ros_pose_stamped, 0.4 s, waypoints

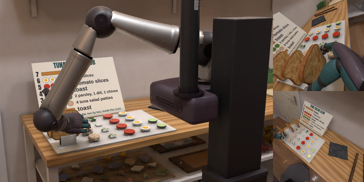R 391 392 93, 86 0 -50, 0 -100 0, 96, tips 19 -19 119, 22 102 124, 4 102 124, -13 123 111, -29 119 90. Base. Camera -831 708 529, 87 -44 -24, -45 -89 -1
pose: {position: {x: 0.3913, y: 0.3920, z: 0.0926}, orientation: {x: 0.867, y: -0.002, z: 0.499, w: 0.002}}
gripper: {position: 0.0960}
thumb: {thumb_x: 0.0188, thumb_y: -0.0186, thumb_z: 0.1190}
index: {index_x: 0.0218, index_y: 0.1021, index_z: 0.1236}
middle: {middle_x: 0.0040, middle_y: 0.1023, middle_z: 0.1245}
ring: {ring_x: -0.0126, ring_y: 0.1235, ring_z: 0.1109}
little: {little_x: -0.0289, little_y: 0.1193, little_z: 0.0897}
base: {forward: 0.0000, left: 0.0000, turn_left: 0.000}

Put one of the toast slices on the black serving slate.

pose: {position: {x: 0.4180, y: 0.3227, z: 0.1398}, orientation: {x: 0.904, y: 0.023, z: 0.427, w: -0.011}}
gripper: {position: 0.0909}
thumb: {thumb_x: 0.0187, thumb_y: -0.0012, thumb_z: 0.1235}
index: {index_x: 0.0216, index_y: 0.0844, index_z: 0.1264}
middle: {middle_x: 0.0039, middle_y: 0.0938, middle_z: 0.1252}
ring: {ring_x: -0.0126, ring_y: 0.1234, ring_z: 0.1105}
little: {little_x: -0.0283, little_y: 0.1192, little_z: 0.0897}
base: {forward: -0.0001, left: 0.0001, turn_left: 0.000}
